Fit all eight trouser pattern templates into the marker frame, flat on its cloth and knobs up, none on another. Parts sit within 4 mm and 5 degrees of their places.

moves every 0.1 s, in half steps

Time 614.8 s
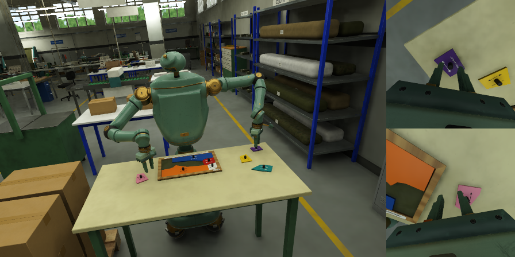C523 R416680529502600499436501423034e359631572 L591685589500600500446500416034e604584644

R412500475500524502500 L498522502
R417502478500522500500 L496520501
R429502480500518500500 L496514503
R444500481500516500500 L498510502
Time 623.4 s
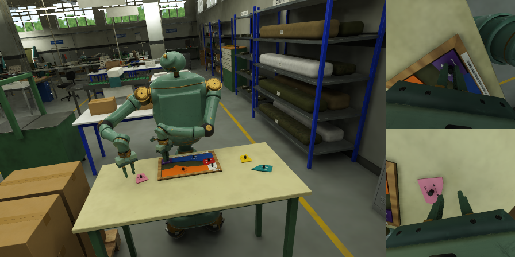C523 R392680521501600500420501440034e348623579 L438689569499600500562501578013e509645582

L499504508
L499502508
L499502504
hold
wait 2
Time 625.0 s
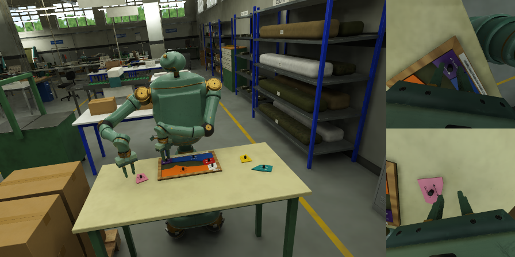C523 R392680521501600500420501440034e348623579 L437686570499600500562501579031e509644581

L506466499502490500500
L514476498502482500500
L524488496500472500500e523500492
L533498494500466500500
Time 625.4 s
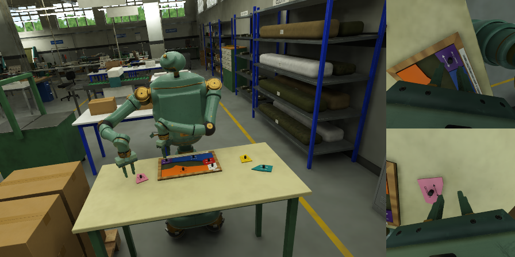C523 R392680521502600500420501440034e348623579 L440680569499600500550501586031e511641578

L547500488500462500500
L558500484500462500500
L572500479502464500500
L583500475502464500500e576498495
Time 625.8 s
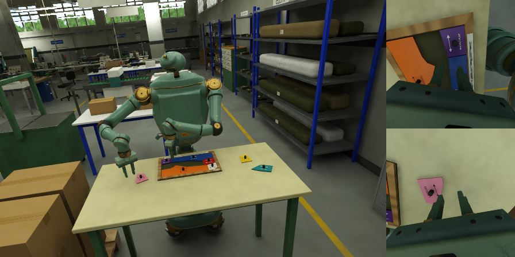C523 R392680521502600500420501440034e348623579 L453680565499600500524501597031e524641576

L591498474500462500500e584498502
L595498473500462498500e586494505
L597500473502462498500e587492511
L601500474502462498500e588492517
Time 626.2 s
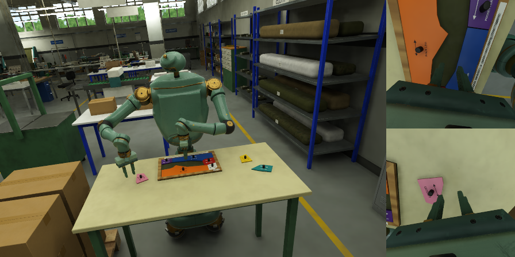C523 R392680521502600500420501440034e348623579 L474680559499600500494500600031e543640578

L599500475502464500500
L597500475500464500500
L597502473500462498500
L599502473502462498503e569488537
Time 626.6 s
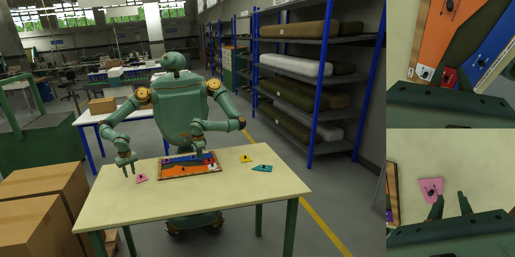C523 R392680521502600499420501440034e348623579 L496680554499600499466500594031e562638583

L599502473502462500500
L597500473500464500500
L599500473500462498500
L600502470500462498500
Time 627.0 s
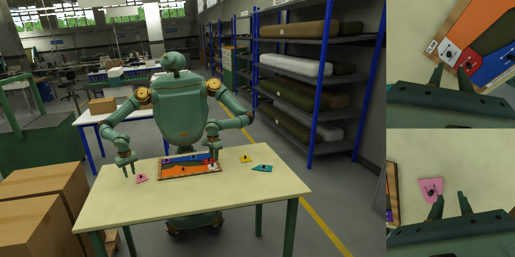C523 R392680521502600500420501440034e348623579 L518680547499600500441500580034e575634592

L600500470500464500500e543484535
L600500470500464500500e536486534
L599500473500462498500
L597500473500462498500
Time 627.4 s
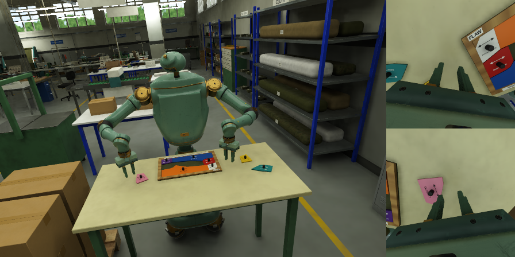C523 R392680521501600499420501440034e348623579 L541681541499600500420499560034e584630599

L597500473500462500500
L599498473500462500500
L597498475500462498500
L593498476498462498500
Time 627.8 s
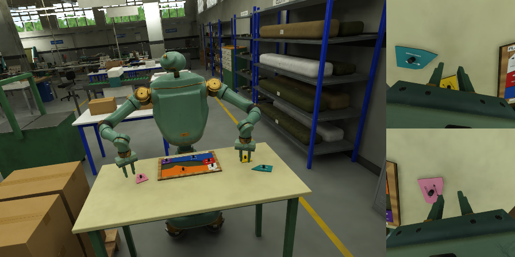C523 R392680521501600499420501440034e348623579 L563681535499600501406499534034e589625603

L583500477498464498500
L576500481500464498500
L564500483500462500500
L551500487500462500500
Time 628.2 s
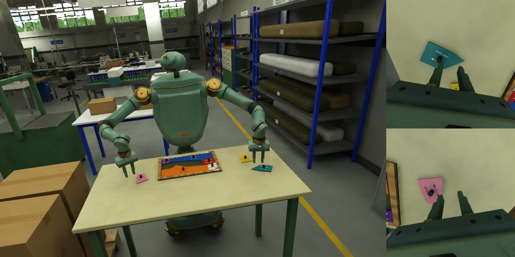C523 R392680521501600500420501440034e348623579 L580681531499600500400499506034e590623603

L537504491500462498500
L525510494500464498500
L514516498500466498500
L506520501500470498500
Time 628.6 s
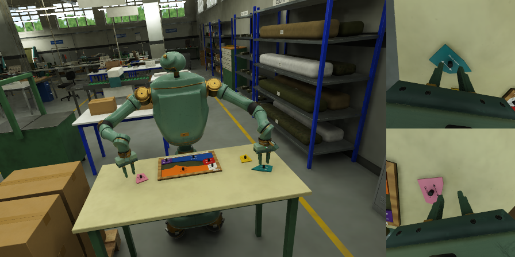C523 R392680521501600500420501440034e348623579 L586683529500600500402500478034e589623602

L500522502500478500500
L498522502500486500500
L498522500
L500518500
